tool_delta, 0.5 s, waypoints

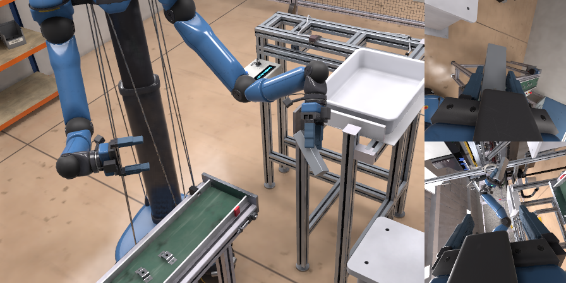R -314 943 1199, 99 0 13, 0 100 0, 94. L 203 984 1223, -14 73 -67, -49 -64 -59, 48. Camera 1276, -7 61 79, 99 11 0

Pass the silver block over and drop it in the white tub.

R499500499500500500500 L577363403538520483490
